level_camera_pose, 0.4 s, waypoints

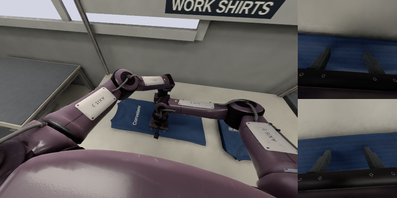R 63 685 232, 0 100 0, -98 0 18, 76. L 93 683 433, 0 100 1, 98 0 -18, 76. Base. Head 11 54. Camera 721, 0 81 58, 100 0 0
R516671308500600500402500518076 L523671358500600501598500482076 B500500500 E500500

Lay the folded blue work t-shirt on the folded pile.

R516676308500600500402500518076 L523675358
